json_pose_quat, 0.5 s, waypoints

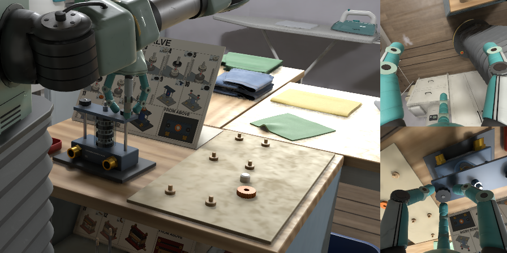R 492 -198 1018, 1 0 -100, 95 31 1, 38, tips 0 -27 147, 23 14 146, -23 13 146. L 360 275 1176, 0 0 -100, 0 -100 0, 142, tips 0 82 147, 71 -41 147, -71 -41 147. Base. Camera -762 -519 1429, 94 12 -33, 15 -99 7
{"right": {"position": [0.492, -0.198, 1.018], "rotation": [0.001, 0.588, 0.809, 0.003], "gripper": 0.038, "thumb": [0.000, -0.027, 0.147], "index": [0.023, 0.014, 0.146], "middle": [-0.023, 0.013, 0.146]}, "left": {"position": [0.360, 0.275, 1.176], "rotation": [0.001, 1.000, 0.000, -0.001], "gripper": 0.142, "thumb": [0.000, 0.082, 0.147], "index": [0.071, -0.041, 0.147], "middle": [-0.071, -0.041, 0.147]}, "base": [0.000, 0.000, 0.000]}

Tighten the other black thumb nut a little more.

{"right": {"gripper": 0.028, "thumb": [0.000, -0.022, 0.147], "index": [0.020, 0.012, 0.146], "middle": [-0.019, 0.011, 0.146]}, "left": {"rotation": [0.000, 1.000, 0.000, 0.000]}, "base": [0.000, 0.001, 0.000]}
